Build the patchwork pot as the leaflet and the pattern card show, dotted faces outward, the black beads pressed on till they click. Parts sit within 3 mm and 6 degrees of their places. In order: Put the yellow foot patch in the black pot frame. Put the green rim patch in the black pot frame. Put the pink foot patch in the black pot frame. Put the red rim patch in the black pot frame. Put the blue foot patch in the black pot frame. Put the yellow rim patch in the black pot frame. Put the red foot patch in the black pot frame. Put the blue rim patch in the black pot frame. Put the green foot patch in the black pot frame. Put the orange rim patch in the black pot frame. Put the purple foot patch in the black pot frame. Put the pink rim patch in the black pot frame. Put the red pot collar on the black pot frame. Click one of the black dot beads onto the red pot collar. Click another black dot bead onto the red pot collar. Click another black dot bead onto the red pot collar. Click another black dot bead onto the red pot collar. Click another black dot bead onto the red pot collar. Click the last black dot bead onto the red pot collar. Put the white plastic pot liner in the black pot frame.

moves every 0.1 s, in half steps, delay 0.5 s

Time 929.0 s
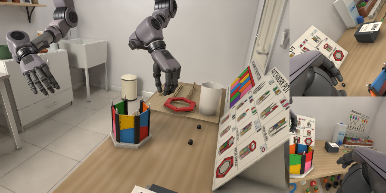C523 R420563409546589499544476413096t515488623i526605624m505606625r484606622l460602603e402506503 L519562402500600499436501577018t515469624i522437625m505436625r489459566l473462560e525493498

L508500497500476500500
L506500499500484498500
L504500500500492498500
hold
hold
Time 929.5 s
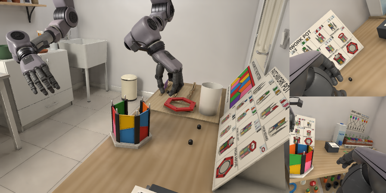C523 R420563409546589499544476413096t515488623i526605624m505606625r484606622l460602603e402506503 L523562401500600500412500548018t515469624i522437625m505436625r489459566l473462560e521498490

hold
B498499500
B492498500
B484495500
B476492500
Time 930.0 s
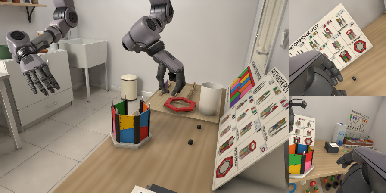C523 R420563409546589499544476413096t515488623i526605624m505606625r484606622l460602603e402506503 L524562401500600500408500538018t515469624i522437625m505436625r489459566l473462560e521499489

B467490500
B460488500
B454486500
B449484500
B444482500
B439480500
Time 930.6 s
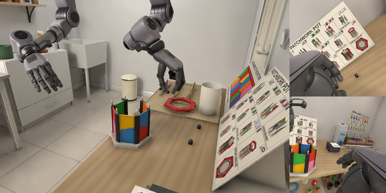C523 R420563417546589499544476413096t515488623i526605624m505606625r484606622l460602603e403506513 L524562409500600500408500538018t515469624i522437625m505436625r489459566l473462560e521499499

B436480500
B434480500
B434479500
B434479501
B435479501
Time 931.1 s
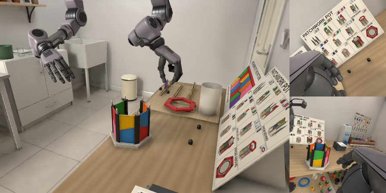C523 R423563446546589499544476413096t515488623i526605624m505606625r484606622l460602603e406506543 L527562438500600500408500538018t515469624i522437625m505436625r489459566l473462560e524499529

B438480500
B441482500
B446483500
B450484500
B457486500
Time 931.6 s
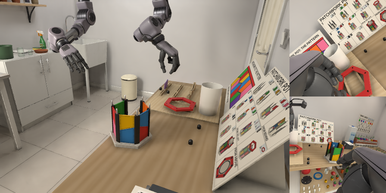C523 R426563480546589499544476413096t515488623i526605624m505606625r484606622l460602603e408506574 L530562472500600500408500538018t515469624i522437625m505437625r489459566l473462560e527499560

B463489500
B470491500
B478493500
B486496500
hold
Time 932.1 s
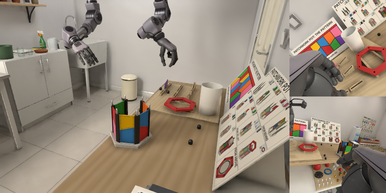C523 R429563513546589499544476413096t515488623i526605624m505606625r484606622l460602603e411506606 L533562505500600500408500538018t515469624i522437625m505436625r489459566l473462560e529499593

hold
hold
hold
hold
hold
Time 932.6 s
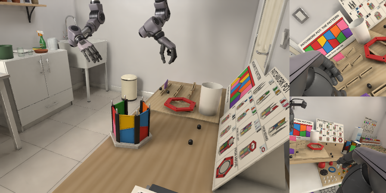C523 R430563529546589499544476413096t515488623i526605624m505606625r484606622l460602603e413506622 L534562521500600500408500538018t515469624i522437625m505436625r489459566l473462560e531499609

hold
L500506500
L500514500
L502522500
L504530500
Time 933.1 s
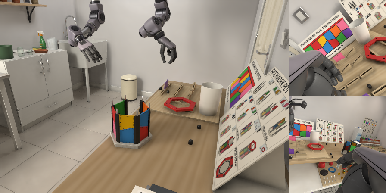C523 R430563528546589499544476413096t515488623i526605624m505606625r484606622l460602603e413506622 L535562520500600500408500538018t515469624i522437625m505436625r489459566l473462560e531499608

L502536500
L500538500
L500538502
L500538500
L502540500
L502540502500500502500
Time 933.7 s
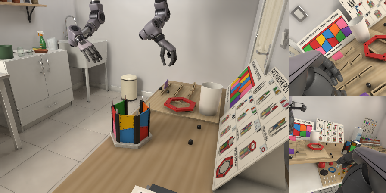C523 R430563528546589499544476413096t515488623i526605624m505606625r484606622l460602603e413506622 L535567520500600500408500538018t515469624i522437625m505436625r489459566l473462560e530499607

L502540502
L502538500
L500538500
L500538502
L500536502
